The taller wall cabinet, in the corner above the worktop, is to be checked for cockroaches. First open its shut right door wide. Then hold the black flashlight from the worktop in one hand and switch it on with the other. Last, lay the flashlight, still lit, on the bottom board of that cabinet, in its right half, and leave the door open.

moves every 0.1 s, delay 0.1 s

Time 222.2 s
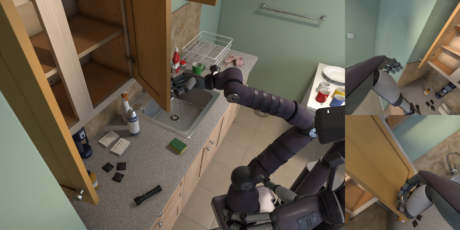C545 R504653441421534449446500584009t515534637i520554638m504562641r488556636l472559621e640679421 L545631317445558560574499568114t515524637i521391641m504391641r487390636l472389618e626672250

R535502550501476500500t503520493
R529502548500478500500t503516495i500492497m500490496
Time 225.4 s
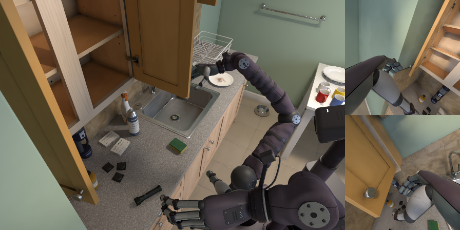C545 R523677476440544433427505568049t515510639i521574641m504574641r488574636l472577621e641702450 L506630322450557566583510555114t515524637i521391641m504391641r487390636l472389618e618663261

R481566508504501491500e501506503 L446533483498509507500
R477565504504500491500l500501500 L458546481498509507500
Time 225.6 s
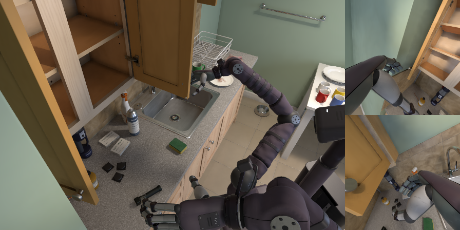C545 R521689478442548434428507569050t515509639i521574641m504575641r488575636l472577621e641703450 L496635320452556567585514550114t515524637i521391641m504391640r487390636l472389618e616663263

R474564501505501491500 L473557482498509507500e507512477
R471563498505500491500 L485564486498509507500e511516473
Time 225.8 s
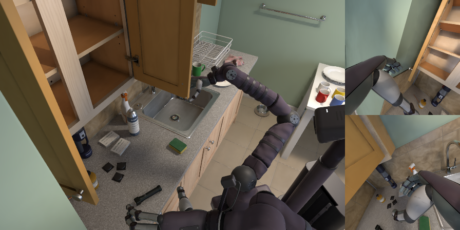C545 R516700479445552435428509569051t515509639i521575641m504575641r488575636l472578621e640703451 L490644317453555569587518545114t515524637i521391641m504391640r487390636l472389618e617664260

R469562495505501491500 L493568493498509506500e514516474
R467562492505501490500t500499500i500501500m500501500r500501500 L497569500498509506500e514513482
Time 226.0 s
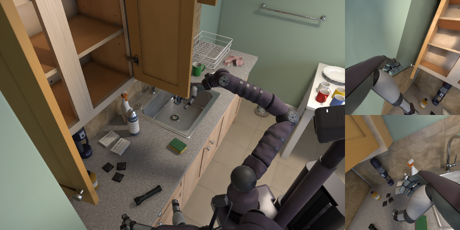C545 R511711479448557437429511569051t515509639i521575641m504575641r488575636l472578621e638701452 L489655315455554571589522540114t515524637i521391641m504391640r487390636l472389618e619667255

R465560489505501490500 L497568507498509505500e511507492
R464557487505501490500l500501500 L497565512498508505500e508500502
